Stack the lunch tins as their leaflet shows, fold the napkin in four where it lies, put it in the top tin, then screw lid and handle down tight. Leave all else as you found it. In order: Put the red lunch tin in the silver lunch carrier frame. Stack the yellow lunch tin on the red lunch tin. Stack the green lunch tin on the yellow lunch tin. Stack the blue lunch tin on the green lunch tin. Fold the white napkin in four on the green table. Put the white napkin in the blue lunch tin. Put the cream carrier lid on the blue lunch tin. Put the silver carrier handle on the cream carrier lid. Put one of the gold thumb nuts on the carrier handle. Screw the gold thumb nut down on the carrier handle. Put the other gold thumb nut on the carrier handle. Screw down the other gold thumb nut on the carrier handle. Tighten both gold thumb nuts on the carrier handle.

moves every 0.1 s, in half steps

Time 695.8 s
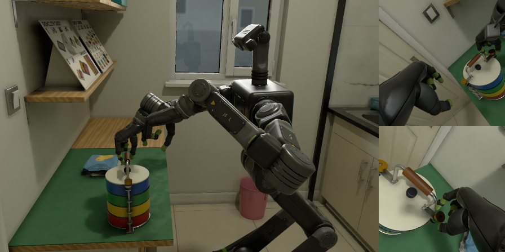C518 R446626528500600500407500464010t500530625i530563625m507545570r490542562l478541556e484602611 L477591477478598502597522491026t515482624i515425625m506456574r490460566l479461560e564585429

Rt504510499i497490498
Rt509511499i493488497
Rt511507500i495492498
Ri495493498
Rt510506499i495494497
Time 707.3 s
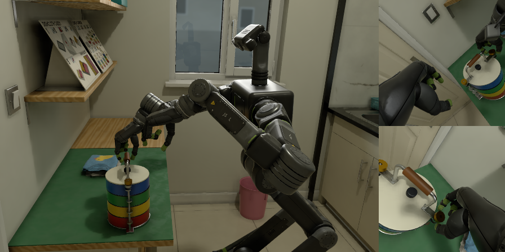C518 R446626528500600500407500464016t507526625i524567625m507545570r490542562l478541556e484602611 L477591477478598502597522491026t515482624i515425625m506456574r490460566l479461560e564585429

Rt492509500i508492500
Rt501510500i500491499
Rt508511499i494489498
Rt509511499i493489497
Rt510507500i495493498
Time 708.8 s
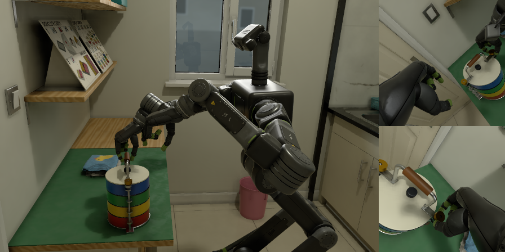C518 R446626528500600500407500464011t516528625i516564626m507545570r490542562l478541556e484602611 L477591477478598502597522491026t515482624i515425625m506456574r490460566l479461560e564585429

Rt499496499i500505499
Rt494498499i506502499
Rt487502500i512498500
Rt484507500i514494500
Rt489509500i510492500
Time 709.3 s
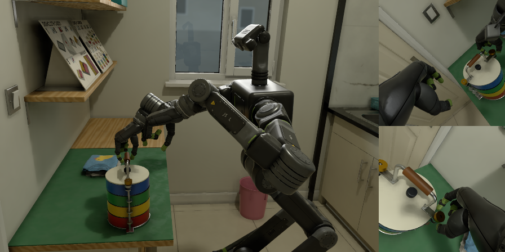C518 R446626528500600500407500464015t506526625i524567625m507545570r490542562l478541556e484602611 L477591477478598502597522491026t515482624i515425625m506456574r490460566l479461560e564585429

Rt498509499i503491499
Rt505510499i496490498
Rt509511499i493489497
Rt510507500i495493498
Ri495493498
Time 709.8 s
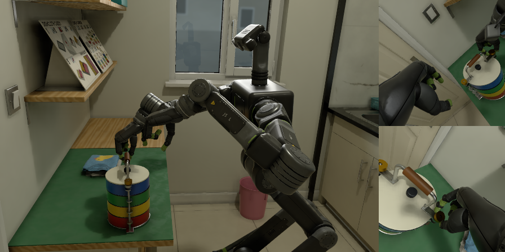C518 R446626528500600500407500464002t502534624i528557625m507545570r490542562l478541556e484602611 L477591477478598502597522491026t515482624i515425625m506456574r490460566l479461560e564585429

Rt510507499i495493497
Rt511507498i494494497
Rt512507498i494493497
Rt513508498i494493497
Rt513510497i495492497
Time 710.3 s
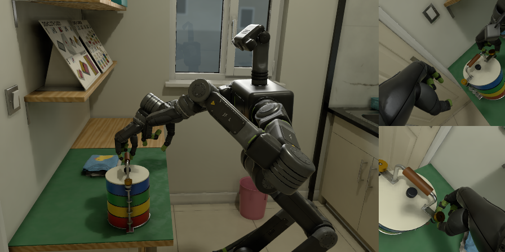C518 R446626528500600500407500464008t507530625i522561625m507545570r490542562l478541556e484602611 L477591477478598502597522491026t515482624i515425625m506456574r490460566l479461560e564585429

Ri495491497
Rt509512497
Rt504500500i497501500
Rt503497500i499504500
Rt501496499i499505499
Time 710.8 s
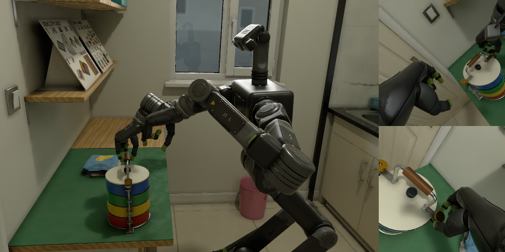C518 R446626528500600500407500464013t515527625i515565626m507545570r490542562l478541556e484602611 L477591477478598502597522491026t515482624i515425625m506456574r490460566l479461560e564585429

Rt496497499i503503499
Rt490500500i510500500
Rt485505500i515495500
Rt486508500i513492500
Rt494509500i506492500
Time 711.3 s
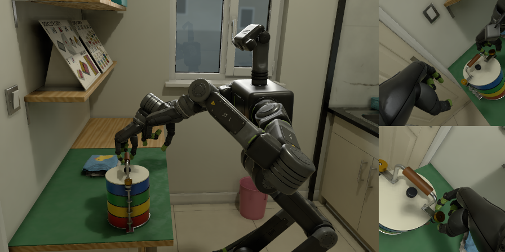C518 R446626528500600500407500464010t501529625i530563625m507545570r490542562l478541556e484602611 L477591477478598502597522491026t515482624i515425625m506456574r490460566l479461560e564585429

Rt503510500i498491499
Rt509511499i494489497
Rt510507500i494492498
hold
Rt510506499i495493497
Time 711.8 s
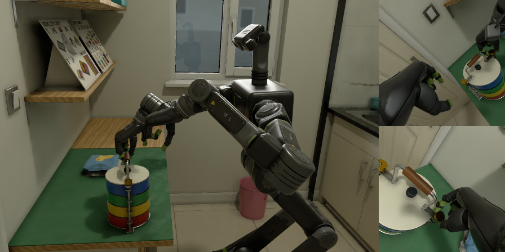C518 R446626528500600500407500464002t502534625i528558625m507545570r490542562l478541556e484602611 L477591477478598502597522491026t515482624i515425625m506456574r490460566l479461560e564585429

Rt511507498i495493497
Rt512507498i494494497
Rt512508497i493493496
Rt512509497i493492496
Rt511510497i494491497
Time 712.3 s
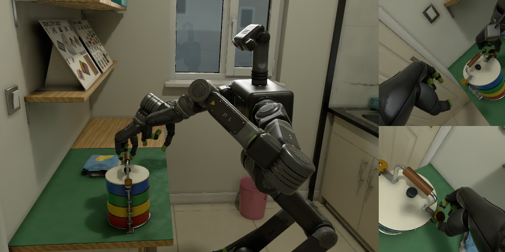C518 R446626528500600500407500463009t509530625i520562625m507545570r490542562l478541556e484602611 L477591477478598502597522491026t515482624i515425625m506456574r490460566l479461560e564585429

Rt510512497
Rt505500500i498501500
Rt503498500i499503500
R502498502t501496500i499505500
Rt499497500i501503500
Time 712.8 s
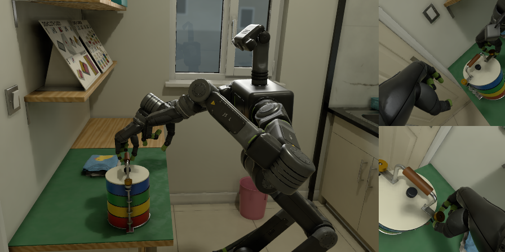C518 R446626528500600500407500464014t516527625i515566625m507545570r490542562l478541556e484602611 L477591477478598502597522491026t515482624i515425625m506456574r490460566l479461560e564585429

Rt492499500i507501500
Rt486503500i513497500
Rt484507500i514493500
Rt490508499i509492499
Rt499510499i501491499
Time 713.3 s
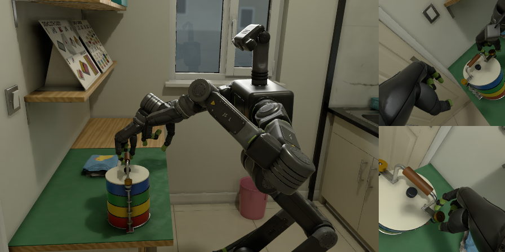C518 R446626528500600500407500464010t500529625i530563626m507545570r490542562l478541556e484602611 L477591477478598502597522491026t515482624i515425625m506456574r490460566l479461560e564585429

Rt507511499i495490498
Rt510511499i493489497
Rt510507500i495493498
Rt510506499
Rt511506499i495493497
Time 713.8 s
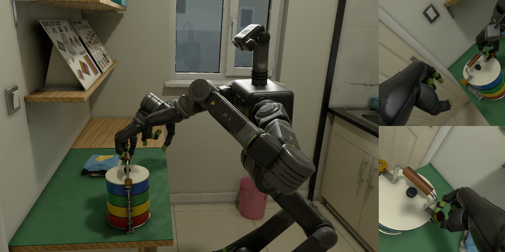C518 R446626528500600500407500464002t502535625i528558625m507545570r490542562l478541556e484602611 L477591477478598502597522491026t515482624i515425625m506456574r490460566l479461560e564585429

Rt512506498i494493496
Rt512507498i493493497
Rt513509497i494493496
Rt512510497i494492497
Rt511511497
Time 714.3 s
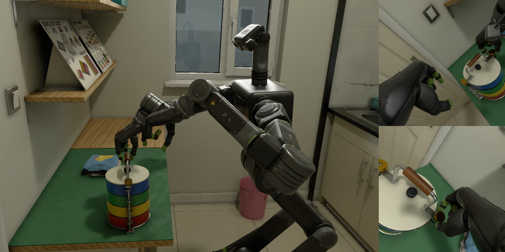C518 R446626528500600500407500463010t510529625i519563625m507545570r490542562l478541556e484602611 L477591477478598502597522491026t515482624i515425625m506456574r490460566l479461560e564585429

hold
Rt503499500i498502500
Rt502496500i499504500
Rt500496500i499505500
Rt495497500i504503500
